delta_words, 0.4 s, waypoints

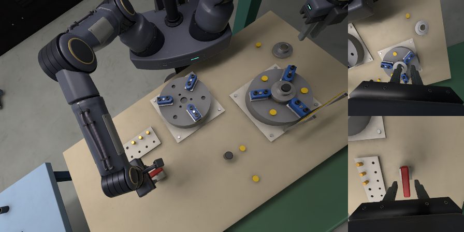R -212 628 -33, 1 100 0, 55 -1 -84, 46. L 326 471 383, -1 100 0, 99 1 13, 24. Base. Camera 763, -18 94 29, 98 19 0

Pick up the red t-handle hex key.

R down 24 L right 0 B500500500
